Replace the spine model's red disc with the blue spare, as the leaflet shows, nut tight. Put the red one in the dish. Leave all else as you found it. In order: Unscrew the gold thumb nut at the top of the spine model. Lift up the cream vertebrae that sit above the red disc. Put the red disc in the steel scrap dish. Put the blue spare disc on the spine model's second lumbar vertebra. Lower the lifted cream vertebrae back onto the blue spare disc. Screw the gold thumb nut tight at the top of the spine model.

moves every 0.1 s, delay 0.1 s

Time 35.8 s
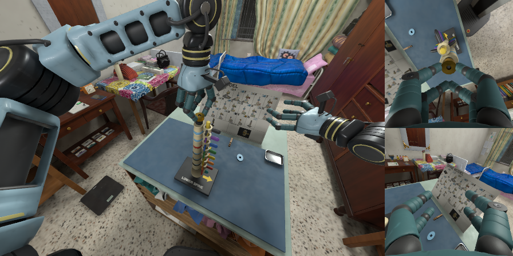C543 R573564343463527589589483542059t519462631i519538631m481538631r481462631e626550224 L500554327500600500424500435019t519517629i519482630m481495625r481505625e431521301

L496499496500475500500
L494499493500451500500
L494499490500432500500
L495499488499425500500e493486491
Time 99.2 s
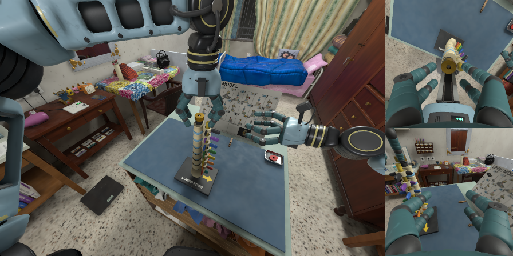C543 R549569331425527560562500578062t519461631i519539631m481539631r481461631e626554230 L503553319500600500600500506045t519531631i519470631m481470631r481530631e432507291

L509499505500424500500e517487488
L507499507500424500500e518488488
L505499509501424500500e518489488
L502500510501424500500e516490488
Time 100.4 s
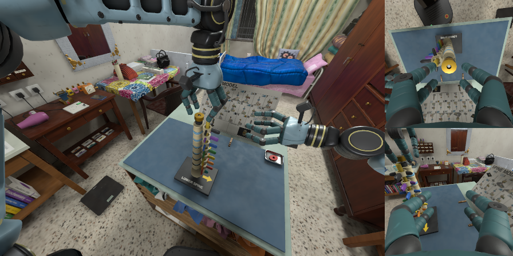C543 R549569331425527560562500578062t519461631i519539631m481539631r481461631e626554230 L504553328501600499410501544045t519531631i519470631m481470631r481530631e442499282

L492500499500453500500
L495499498500473500500t500489500i500511500m500512500r500488500
Lm500506500r500494500
Lt500499500r500498500
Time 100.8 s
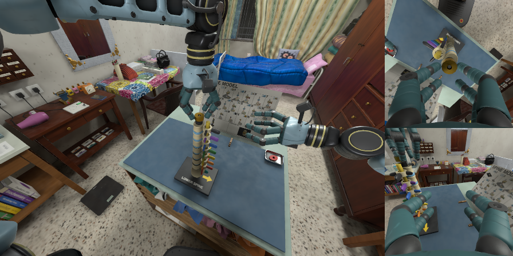C543 R549569331425527560562500578062t519461631i519539631m481539631r481461631e625554230 L502554328500600500401500483026t519521631i519479631m481479632r481520631e442496279

Lt500489496i500516494m500516494r500485494
L499499499t500476489i500534482m500533481r500467481
Lt500467480i500545466m500543466r500457466
L499499499500504500500t500470483i500541471m500529477r500471477
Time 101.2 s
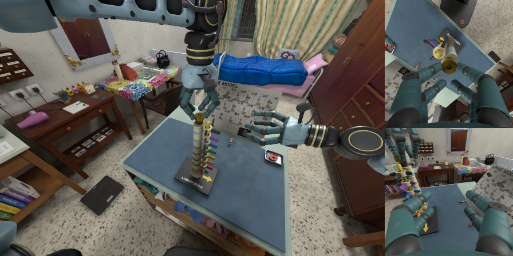C543 R549569331425527560562500578062t519461631i519539631m481539631r481461631e626554230 L502554328500600499402500480020t519519631i519482631m481493627r481506627e443496279

L503499499500525500500t500471485i500541474m500527481r500473481
L507499498500549500500t500472486i500540474r500474482
L510499497500567499500m500526482
L510499495500574499500t500473486i500539475
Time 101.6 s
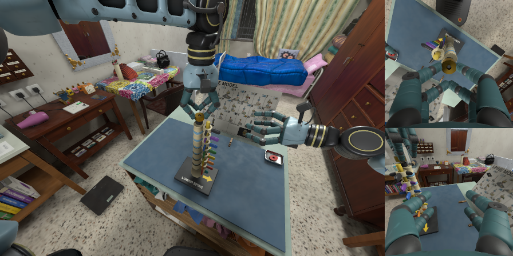C543 R549569331425527560562500578062t519461631i519539631m481539631r481461631e626554230 L503554328500600500400500503019t519517630i519483630m481495626r481505626e442497281

L509499492500576499500t500473487i500539476m500525483r500475483e497512515
L507499490501577500500t500474487i500538476r500476483
L505499488500577500500i500538477m500524484r500476484
L503499487500577500500t499475488i500537477
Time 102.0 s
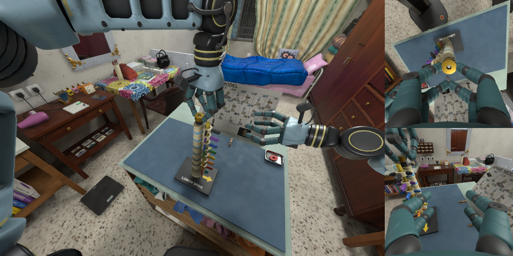C543 R549569331425527560562500578062t519461631i519539631m481539631r481461631e626554230 L506554326500600500437500578019t519517630i519482631m481495626r481505626e441502286

L500499487500577500500i500537478r500477484
L497499487500577499500
L494499487500577499500e488512510
L492499489500577500500m500523485r500477485e488512509
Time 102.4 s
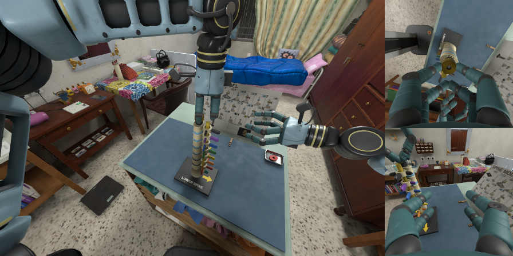C543 R549569331425527560562500578062t519461631i519539631m481539631r481461631e626554230 L507554322500600500521500598019t518517630i519482631m481495627r481505626e438506290

L490499490500577500500e488512509
L489499492500577500500e487514511
L487499495500578499500e487516511
L487499498500578499500e488516511
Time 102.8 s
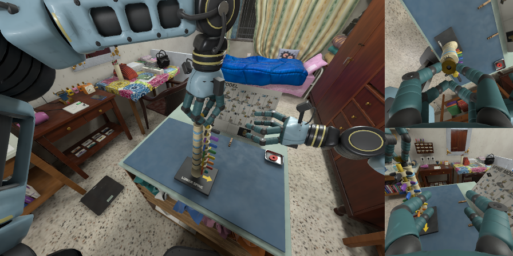C543 R549569331425527560562500578062t519461631i519539631m481539631r481461631e626554230 L505554319500600499589500546019t518517630i519482631m481495627r481505626e433510294

L487499500500577499500
L487499503501577500500
L488499506501577500500t501476489i500536478r500478485
L490499508500577500500
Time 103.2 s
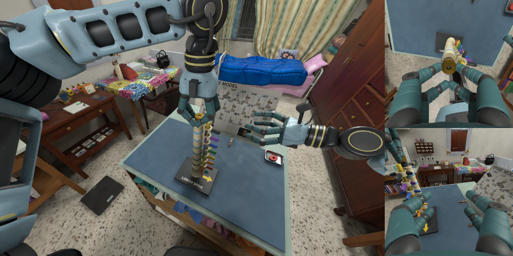C543 R549569331425527560562500578062t519461631i519539631m481539631r481461631e626554230 L501554319500600499592500460019t518518630i519482631m481495627r481505627e429516297

L492499509500577500500e499514507
L495499511500577499500e501506503
L498499511500577499500e503502501
L500499511500577499500t500481493i500529486m500517490r500483490e505498500
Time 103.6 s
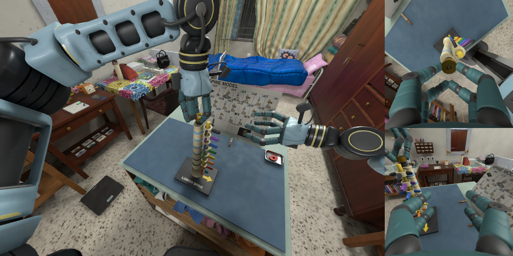C543 R549569331425527560562500578062t519461631i519539631m481539631r481461631e626554230 L498554322500600500526500404019t519518630i519482631m481495627r481505626e428520300

L503499511500577500500t500493498i500510497m500506497r500494497e508501502
L505498509501574500500t500501500i500499500m500499500r500501500e510504504
L504499506501553500500t500503500i500497500m500497500r500503500
L502499502500529500500t500505500i500495500m500495500r500505500
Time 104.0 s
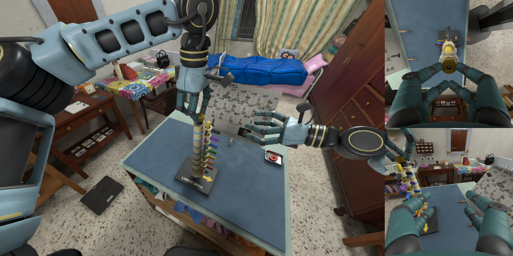C543 R549569331425527560562500578062t519461631i519539631m481539631r481461631e626554230 L499554326500600499442499418022t519519631i519481631m481494627r481506627e430521300

L500500500500510500500t500512500i500488500m500483503r500518503
Lt499513500m500481503r500519503
Lt499506500i500493500m500483503r500517503
Lm500489502r500511502
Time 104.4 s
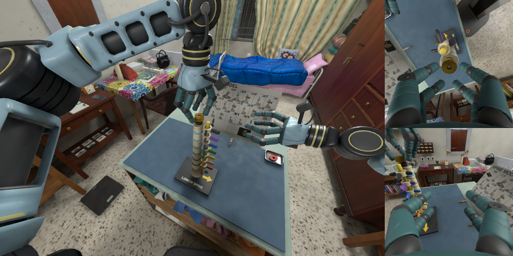C543 R549569331425527560562500578062t519461631i519539631m481539631r481461631e626554230 L499554327500600500424500436041t519529631i519472631m481481629r481518629e431522301

hold
hold
Lr500502500
Lm500499500
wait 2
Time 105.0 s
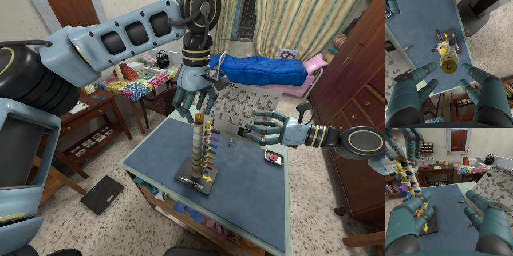C543 R549569331425527560562500578062t519461631i519539631m481539631r481461631e626554230 L499554327500600500424500435045t518530631i519470631m481471631r481530631e431522301

L496499495500476500500
L494498492500451500500
L493497489500432500500e491488492
L494497488500426500500e492485490
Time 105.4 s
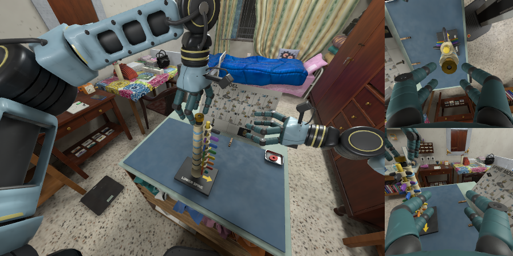C543 R549569331425527560562500578062t519461631i519539631m481539631r481461631e626554230 L499554326500600500448500415044t518530631i519470631m481470631r481530631e430521300

L497498487500424500500e494484489
L500499487500424500500e497484489
L503499487500424500500e500484489
L504499489500424500500e502484489
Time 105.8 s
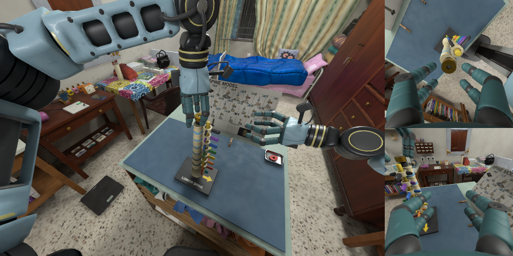C543 R549569331425527560562500578062t519461631i519539631m481539631r481461631e626554230 L498553322500600500531500405044t518530631i519470631m481470631r481530631e428516297

L507499490500424500500e505484489
L508500492500424500500e508484489
L510500494500424500500e511483488
L510500497500424500500e513483488
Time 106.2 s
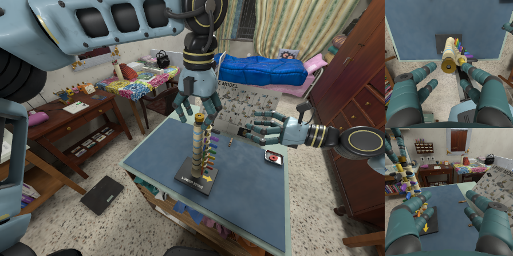C543 R549569331425527560562500578062t519461631i519539631m481539631r481461631e626554230 L501553319500600500593500463044t518530631i519470631m481470631r481530631e429510293

L510499500500424500500e515484487
L510499502500424500500e516485487
L509499504500424500500e518486487
L508499506500424500500
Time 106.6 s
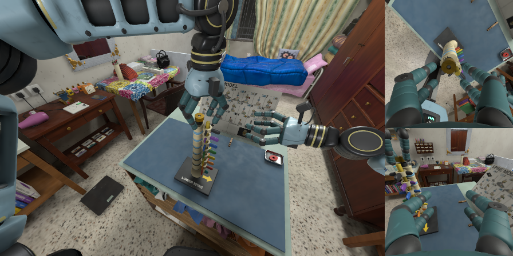C543 R549569331425527560562500578062t519461631i519539631m481539631r481461631e626554230 L505553319500600499588500548044t518530631i519470631m481470631r481530631e434505289

L506499508500424500500
L504499510500424500500
L501500511500424500500e517490487
L498500511501424501500
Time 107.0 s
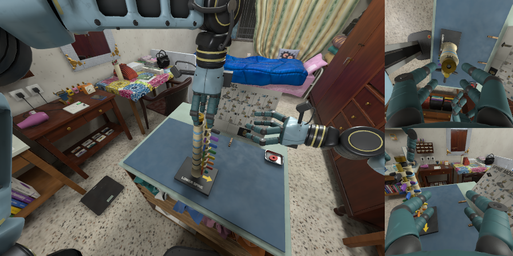C543 R549569331425527560562500578062t519461631i519539631m481539631r481461631e626554230 L507553323500600499520501598044t518530631i519470631m481470631r481530631e440501285

L496499511501424501500e511494492
L493499509500424500500e504499498
L491500508500425500500e498502503
L489502507500424500500e494503504
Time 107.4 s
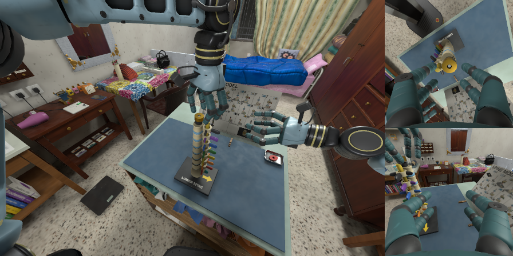C543 R549569331425527560562500578062t519461631i519539631m481539631r481461631e625554230 L506553326500600499437501578044t518530631i519470631m481470631r481530631e443498282

L488502505500424500500e493501503
L488502502500427500500t500494500i500506500m500506500r500494500e495497497
L490500500500444500500t500488500i500512500m500512500r500488500
L493500499500463500500i500512500m500512500
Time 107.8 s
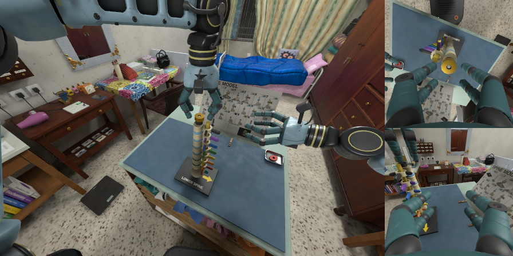C543 R549569331425527560562500578062t519461631i519539631m481539631r481461631e626554230 L503554328500600500400500504040t518528631i519472631m481472631r481528631e441498282

L496499498500482500500t500494500i500505500m500505500r500495500
Lt500490496i500517494m500517494r500484494
Lt500476489i500535480m500535480r500465481
Lt500465477i500549460m500548460r500453461
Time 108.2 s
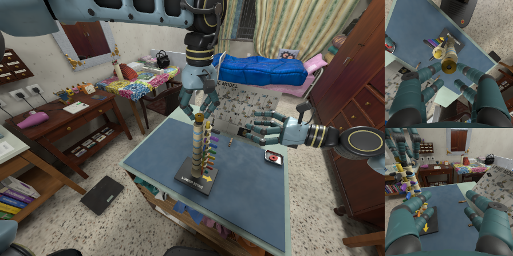C543 R549569331425527560562500578062t519461631i519539631m481539631r481461631e626554230 L502554328500600500402500480021t518519630i519481631m481486629r481514629e441497280

Lt500464475i500550455m500539463r500461464
Lt501464476i500550456m500536467r500464467
Lt501464477r500465468
hold
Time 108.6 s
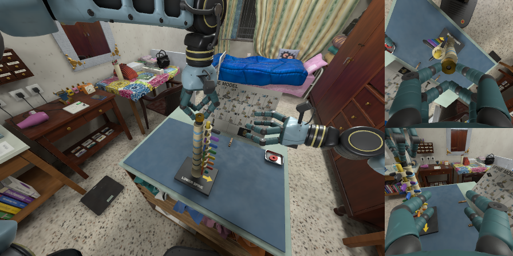C543 R549569331425527560562500578062t519461631i519539631m481539631r481461631e626554230 L502554328501600500402501480018t519517629i519482630m481496625r481505625e441497280

hold
hold
L504497499500524500500t499465478i500549458m500534468r500465469
L508497498500549500500
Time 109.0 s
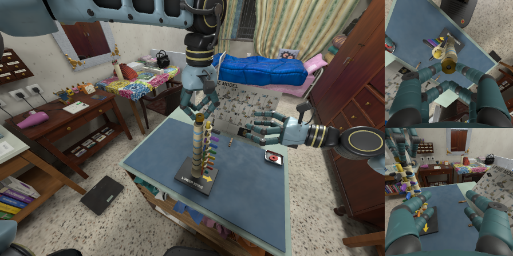C543 R549569331425527560562500578062t519461631i519539631m481539631r481461631e626554230 L502554328501600500402501481018t519517629i519482630m481496625r481505625e441497280

L510498497500569500500t500466479i500549459m500534469r500466470
L511498494500576500500
L510498492500577500500
L508498490500577500500e498512513
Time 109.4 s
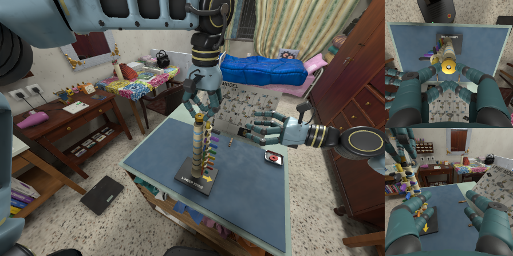C543 R549569331425527560562500578062t519461631i519539631m481539631r481461631e626554229 L505554327500600500415500553018t519517629i519483630m481496625r481505625e440501285

L505498488500577500500
L503498487500577500500t499466480m500533471r500466471
L500498486500577500500
L497498486500577500500
